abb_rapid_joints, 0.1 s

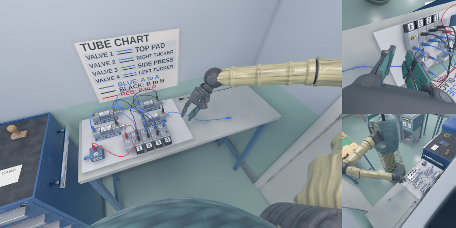R joints 110 67 53 116 -72 -49 69, 645 -282 150, 7 44 -90, 50 76 41, 28. Torso joints 765. Base. Head -18 47. Camera 125 -26 763, 65 -21 -73, -31 -95 0
MoveAbsJ [110.1,66.8,53.0,116.4,-72.4,-49.4,68.5], vmax, fine, tool0;
g_MoveTo 27.8;
Set_torso [764.8];
Set_base [0.0,0.0,0.0];
Set_head [-18.0,47.0];

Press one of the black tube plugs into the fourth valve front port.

MoveAbsJ [102.3,64.7,58.0,104.2,-55.5,-51.1,62.1], vmax, fine, tool0;
Set_torso [769.2];
